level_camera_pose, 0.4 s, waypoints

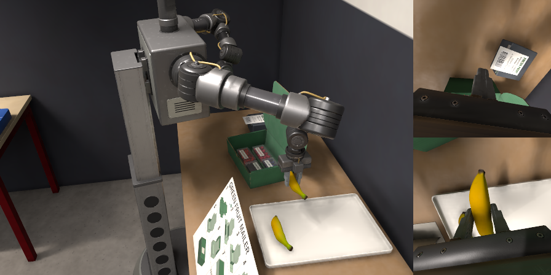R 275 923 1073, 0 100 0, 98 0 19, 34. L 84 883 1610, 20 98 6, 94 -20 27, 0. Base. Camera 1835, -3 55 84, 100 5 0
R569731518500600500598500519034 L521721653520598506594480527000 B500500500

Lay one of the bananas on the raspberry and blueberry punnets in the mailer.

R562729554500600500597500525029
